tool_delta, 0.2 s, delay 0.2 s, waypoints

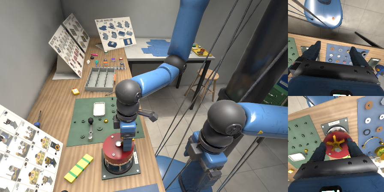R -21 498 370, 0 100 0, 15 0 -99, 68. L 202 453 244, 0 100 0, 21 0 -98, 94. Base. Camera 645, 6 61 79, 100 -9 0

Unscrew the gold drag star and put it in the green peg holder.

R500500499500500500460 L500500500 B500500500
